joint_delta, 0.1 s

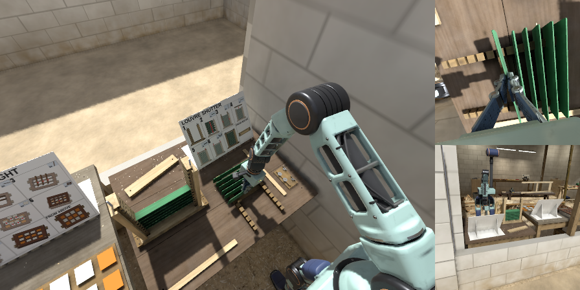R joints 9 64 -2 102 23 17 55, 478 -61 69, 0 8 -100, 100 5 0, 4. Torso joints 454. Base. Camera 225 285 948, 50 -34 -79, -55 -83 1

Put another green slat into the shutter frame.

R499495499503500502501496 B500500500
